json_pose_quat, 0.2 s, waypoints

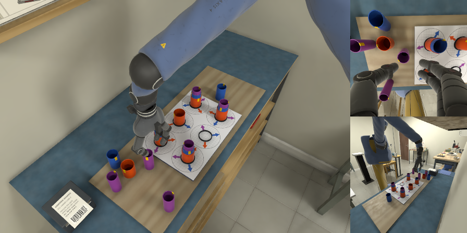R 597 -618 150, -2 -1 -100, -75 -66 2, 50, tips 0 -37 177, 15 35 179, -15 35 178. Camera 583 -108 887, -8 -65 -76, -99 13 0
{"arm": {"position": [0.597, -0.618, 0.150], "rotation": [0.008, 0.910, -0.414, -0.008], "gripper": 0.050, "thumb": [0.000, -0.037, 0.177], "index": [0.015, 0.035, 0.179], "middle": [-0.015, 0.035, 0.178]}}

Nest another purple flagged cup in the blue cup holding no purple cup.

{"arm": {"position": [0.616, -0.617, 0.140], "rotation": [0.001, 0.907, -0.421, -0.002], "index": [0.015, 0.036, 0.178]}}
